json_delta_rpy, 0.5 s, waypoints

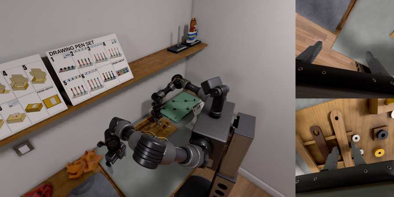R 557 -237 34, 0 0 -100, -95 32 0, 33. L 447 449 360, 0 0 -100, 0 -100 0, 110. Base. Camera 7 826 1201, 42 -69 -59, -87 -49 -4

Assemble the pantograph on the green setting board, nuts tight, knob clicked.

{"right": {"position": {"x": 0.1, "y": 0.0, "z": -4.3}, "rotation": {"roll": 0.0, "pitch": -0.1, "yaw": 0.0}}, "left": {"position": {"x": 0.1, "y": -0.2, "z": 0.0}, "rotation": {"roll": 0.0, "pitch": -0.1, "yaw": 0.0}}, "base": {"forward": -0.2, "left": 0.0, "turn_left": 0.0}}
